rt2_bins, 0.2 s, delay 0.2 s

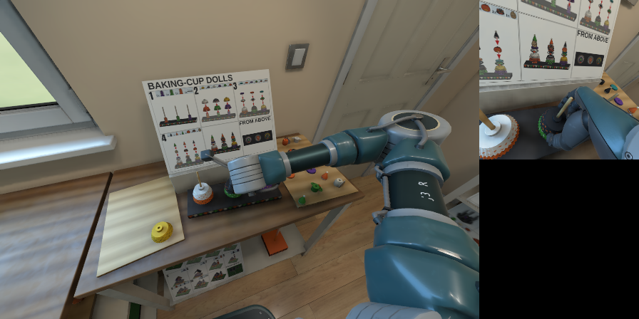R 476 -92 845, 17 25 -95, 82 -57 0, 37, tips 14 11 124, 15 81 126, 6 44 67, -10 42 59, -21 40 54. Base. Head -14 43. Camera 133 -24 1282, 71 -18 -69, -25 -97 0

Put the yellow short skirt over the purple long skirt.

0 128 128 128 128 128 128 137 129 127 128 128 128 128 128 128 129 128 128 130 128 128 129 128 128 128 128 128
